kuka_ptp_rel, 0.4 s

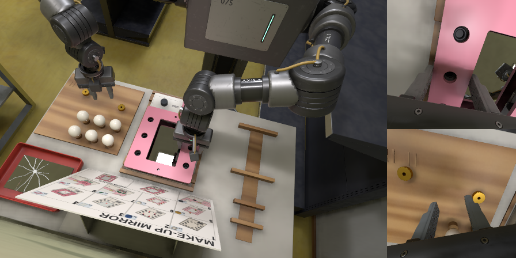R joints 121 70 -128 137 -77 1 -46, 341 -419 71, 0 0 -100, -34 94 0, 44. L joints 102 -13 -110 85 -69 13 6, 459 -79 50, 0 0 -100, -5 -100 0, 59. Torso joints 662. Base. Camera 779 -81 767, -48 0 -88, -18 98 10

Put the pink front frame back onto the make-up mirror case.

R: PTP_REL {A1 0.01, A2 -0.03, A3 0.01, A4 0.04, A5 0.00, A6 0.01, A7 0.06}
L: PTP_REL {A1 -0.21, A2 0.19, A3 -0.08, A4 0.33, A5 0.09, A6 -0.32, A7 0.12}
L: GRIP(49.4)
